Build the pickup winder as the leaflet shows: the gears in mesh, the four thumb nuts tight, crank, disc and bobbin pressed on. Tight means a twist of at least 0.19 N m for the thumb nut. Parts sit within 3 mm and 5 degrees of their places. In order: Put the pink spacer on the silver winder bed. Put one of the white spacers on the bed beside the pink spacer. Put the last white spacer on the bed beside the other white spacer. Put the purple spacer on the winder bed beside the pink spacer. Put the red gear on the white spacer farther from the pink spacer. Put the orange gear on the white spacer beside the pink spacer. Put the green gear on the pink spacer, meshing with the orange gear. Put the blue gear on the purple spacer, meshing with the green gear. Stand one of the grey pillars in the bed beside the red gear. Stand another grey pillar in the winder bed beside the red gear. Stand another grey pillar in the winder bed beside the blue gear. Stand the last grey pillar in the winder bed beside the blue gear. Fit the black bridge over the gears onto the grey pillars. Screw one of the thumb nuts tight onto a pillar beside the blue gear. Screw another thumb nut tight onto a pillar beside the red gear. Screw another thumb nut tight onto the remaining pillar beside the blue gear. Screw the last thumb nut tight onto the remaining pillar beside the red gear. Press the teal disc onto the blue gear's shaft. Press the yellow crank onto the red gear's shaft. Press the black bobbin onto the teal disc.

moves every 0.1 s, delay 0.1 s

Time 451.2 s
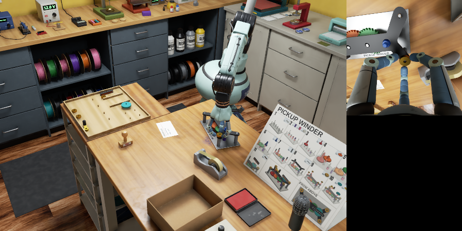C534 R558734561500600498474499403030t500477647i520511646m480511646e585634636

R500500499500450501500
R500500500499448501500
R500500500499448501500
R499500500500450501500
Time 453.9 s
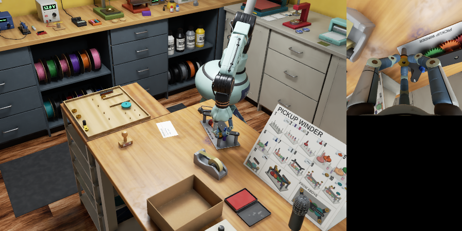C534 R558734561501600499561500579020t500482647i515508645m484510646e585635636

R500500500500533500500
R500499500500548500500
R500499500500554500500t500509496i491496496m511493495
R500499501501542499500t500510496i489495495m512491494
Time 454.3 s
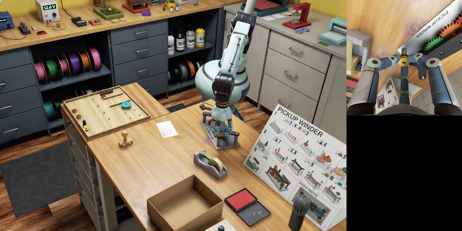C534 R558734561500600498592500539021t500482647i515508646m484511646e586634636

R500499501501520499500t500511495i488494494m512490493
R499500500500505500500t500509496i491496496m511491494
Rt500510495i490495495m512491493
R500499500t500507497i493496497m509493495
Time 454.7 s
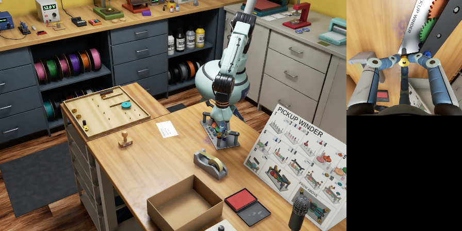C534 R558734561500600499599500511020t500482646i515509646m484511646e585635636

R500499500500511500500
R500499500500533500500m509492495
R500499500500549499500
R500499501500553499500i491496496
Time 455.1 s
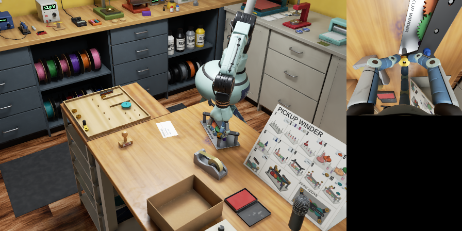C534 R558734561500600499598500479021t500482646i516508646m484511646e585635636

R499500501501541500500t500509496i489496495m510491494
R500500500501521500500t500507497i491497496m509491495
R500499500t500508496i489496495m510490494
Rt500509496i488495494m511489493
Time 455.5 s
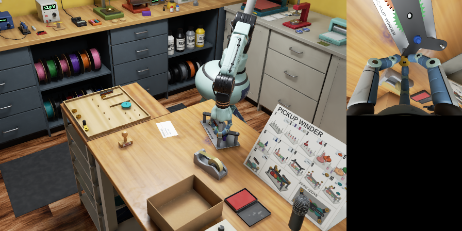C534 R558734561500600499577500436020t500482646i516509646m485511646e586635635

Rt500510496i487495494m511488493
R500499501500512500500
R500500501500533500500
R500500501500548500500
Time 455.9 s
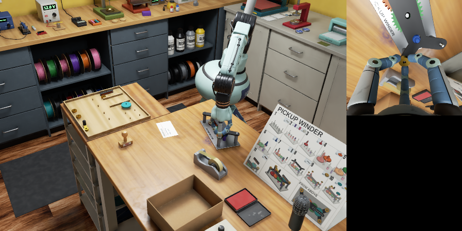C534 R558734561500600499568499426020t500483646i516509646m484511646e586635636

R500499500500553500500
R500499500500542499500
R499499500500521499500t500510495i486497493m511487493
R499499501500506500500
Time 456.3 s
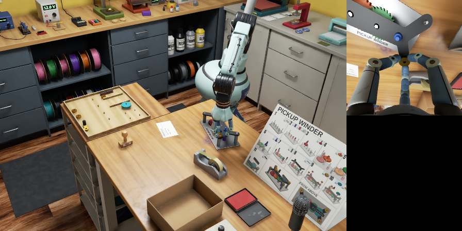C534 R558734561500600499513499401020t500483647i516507646m485512646e586635636

Ri485499493m509485493
hold
Rt501516492i477495488m516480487
Rt501523487i469490480m524475479
Rt501523486i468490479m525474478
R499499500t501523486
Rt501522487i469491480
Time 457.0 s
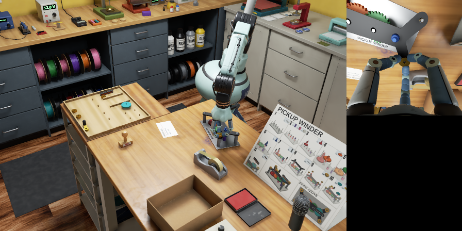C534 R558734561500600499508499400019t500484646i515506645m486513646e586635636

Rt501522487i469492480
Rt501522487m525473477
R499499500500505500500
R499499500500514500500
R499499500500515500500t501522487i468493480m524472478
R498499501500509500500
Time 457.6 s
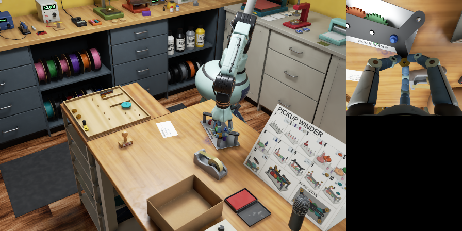C534 R558734561500600500498500400019t500484646i515507645m486513646e586635635

hold
hold
R498499501500509500500t501522487i468493480m524472477
R498499501500518500500
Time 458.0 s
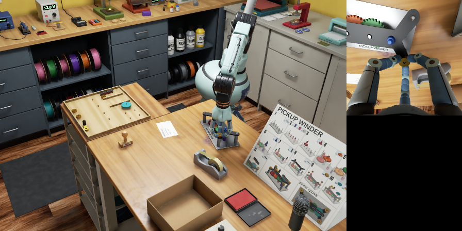C534 R558734561500600500489500401019t500484646i515507645m485512646e586635636

R498499501500514500500
Rt501522487i468494480m523471477
hold
hold
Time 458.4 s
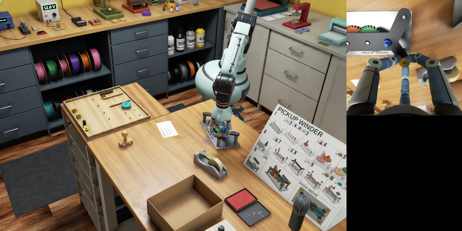C534 R558734561500600499473500404019t500484646i515508645m485512646e586635636

R499499501500510500500
R498499501500518500500
R498499501500513500500
hold
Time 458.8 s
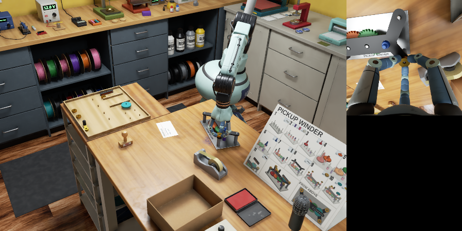C534 R558734561500600499461499408019t500484646i514508645m484512646e586635636

hold
R499499501500515500500t501522487i468494480m524471476
R498499501500527500500
R498499502500520500500
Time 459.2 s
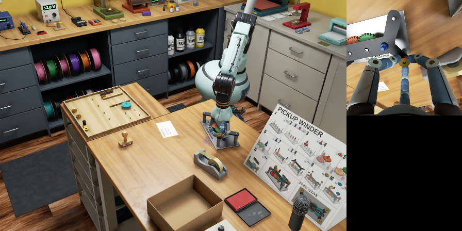C534 R558734561500600499450499413019t500484646i514508645m484512646e586635636

hold
R499499502500502500500
hold
R499499502500503500500
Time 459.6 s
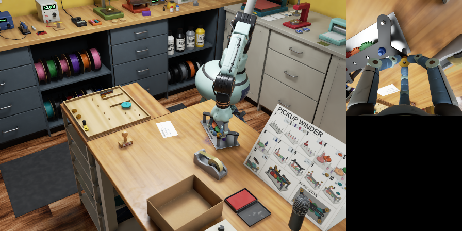C534 R558734561500600499436499423019t500484646i514509645m484511646e586635636

R499499502501515500500
R499499502501526500500t501522487i468495480m524471476
R499499502500520500500
hold
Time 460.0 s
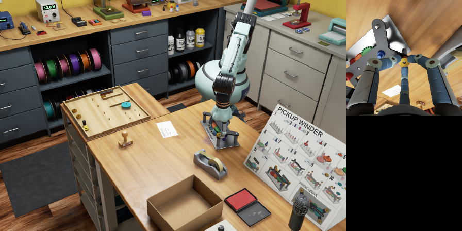C534 R558734561500600499422500437019t500484646i514509645m484511646e586635635

Rt501524486i486483489m526481480
Rt500519489i503485500m520502492
Rt500515492i508489504m517504495
Rt500493503i518498514m498514509
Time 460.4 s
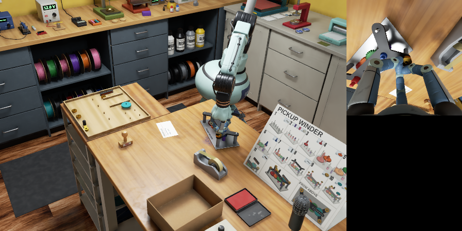C534 R558734562500600499418500443005t500489644i492505635m492492638e586634636

Ri514500511m499513508
Ri508500507
R499503498t500499500i519507506m491515506
R499501498t500501499i522508506m488518506
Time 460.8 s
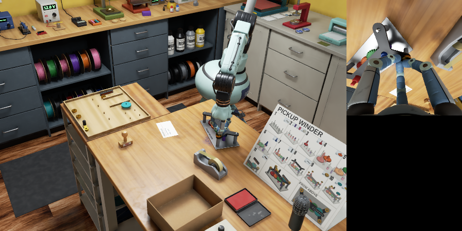C534 R558733562500600499418500443005t500482647i499503642m492493642e586634636

R499497498t500499499i526509505m486521506
R500495499t500493500i525511503m483519504
R500494500i516508502m487515502
Ri500502500m498502500
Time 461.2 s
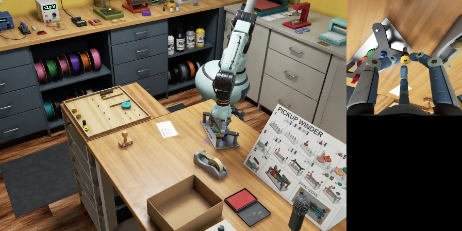C534 R558731561500600499418499443036t500479646i527513647m477515648e586633637

Ri493498499m504495499
Rt500502500i496499499m503495499
Rt500505500i494497499m505495499
Rm505496499
